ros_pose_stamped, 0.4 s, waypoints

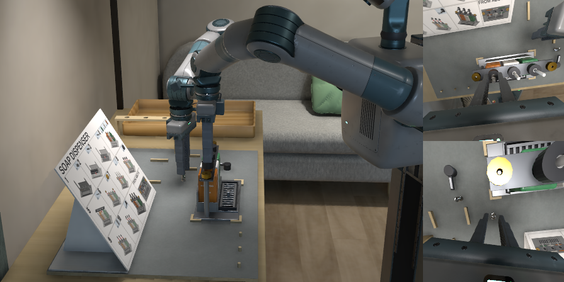R 538 -334 892, -1 0 -100, 58 82 0, 28. L 517 -125 1016, 0 0 -100, -35 -94 0, 25. Base. Camera 932 1351 1661, -26 -89 -37, -96 28 -1
right_pose: {position: {x: 0.5379, y: -0.3337, z: 0.8922}, orientation: {x: -0.303, y: -0.953, z: 0.001, w: 0.003}}
right_gripper: {position: 0.0283}
left_pose: {position: {x: 0.5167, y: -0.1250, z: 1.0161}, orientation: {x: -0.984, y: 0.177, z: 0.000, w: 0.001}}
left_gripper: {position: 0.0247}
base: {forward: 0.0000, left: 0.0000, turn_left: 0.000}

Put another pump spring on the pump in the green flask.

right_pose: {position: {x: 0.5374, y: -0.3334, z: 0.8678}, orientation: {x: -0.303, y: -0.953, z: 0.001, w: -0.001}}
left_pose: {position: {x: 0.5164, y: -0.1250, z: 1.0589}, orientation: {x: -0.984, y: 0.177, z: -0.001, w: 0.001}}
